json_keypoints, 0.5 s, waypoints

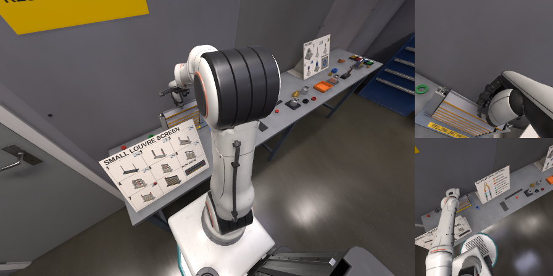R 647 -133 224, 6 -6 -100, 99 -11 6, 0, tips 21 56 176, 34 76 177, 9 79 178, -15 61 79, -31 60 72. Base. Head -34 52. Camera 4 114 778, 51 -34 -79, -56 -83 0
{"arm": {"points": [639.8, -125.5, 343.8, 636.6, -131.7, 223.6, 656.7, -134.0, 224.9], "thumb": [20.7, 55.7, 176.2], "index": [33.7, 75.6, 177.5], "middle": [9.0, 79.0, 178.0], "ring": [-14.5, 61.3, 79.2], "little": [-31.3, 59.8, 72.1]}, "base": [0.0, 0.0, 0.000], "head": [-0.592, 0.907]}

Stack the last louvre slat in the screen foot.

{"arm": {"points": [639.7, -125.3, 344.0, 629.6, -130.6, 223.3, 663.6, -134.6, 225.5], "thumb": [21.2, 48.9, 176.2], "index": [33.6, 83.5, 177.2], "middle": [9.1, 85.0, 177.7], "ring": [-14.4, 58.4, 86.9], "little": [-30.8, 56.8, 78.6]}, "base": [0.0, 0.2, 0.000]}
